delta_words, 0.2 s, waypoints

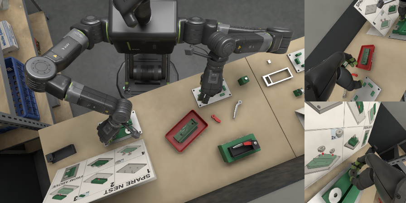R -182 957 67, 0 100 0, -76 0 -65, 20, tips 14 29 123, 25 65 125, 6 63 125, -10 43 56, -22 41 51. L 205 817 241, 0 100 0, 9 0 100, 52, tips 15 -13 124, 23 -80 125, 6 -81 125, -10 -41 66, -21 -39 59. Base. Camera 1009, 0 97 23, 100 0 0

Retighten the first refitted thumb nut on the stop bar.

R down 3 tipaway 0 open 2t499499500i500502500m500501500r500499500l501499501 L right 0 close 1t500501500i500500500m500500500r500500500l500500500 B500500500
